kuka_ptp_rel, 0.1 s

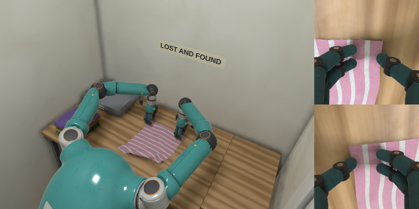R joints 127 43 -90 69 104 -84 -126, 616 -71 832, 0 0 -100, -100 3 0, 28, tips 0 -23 146, 12 22 147, -12 22 147. L joints 127 55 -92 78 -75 82 52, 611 147 832, 0 0 -100, 100 6 0, 28, tips 0 23 146, 12 -22 147, -12 -22 147. Torso joints 330. Base. Camera -332 -502 1885, 65 42 -63, 57 -82 4

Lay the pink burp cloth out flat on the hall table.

R: PTP_REL {A1 -0.29, A2 -0.08, A3 -0.03, A4 0.00, A5 -0.19, A6 0.25, A7 0.02}
R: GRIP(27.4)
L: PTP_REL {A1 -0.30, A2 -0.01, A3 -0.08, A4 0.12, A5 -0.18, A6 -0.32, A7 0.05}
L: GRIP(27.7)
